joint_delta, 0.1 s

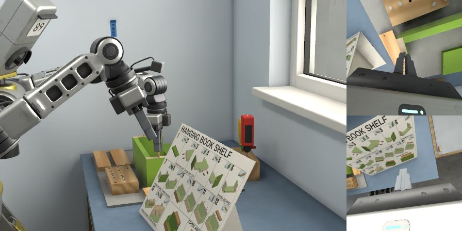R joints 136 84 -103 95 -87 98 11, 417 -480 332, 42 0 -91, 0 -100 0, 0. L joints 104 6 -108 65 109 -81 26, 522 11 153, 1 0 -100, 49 87 0, 6. Torso joints 357. Base. Camera 246 -1538 613, 20 95 -22, 98 -21 -3

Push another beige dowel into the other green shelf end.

L493500498500495507501494 B500500500
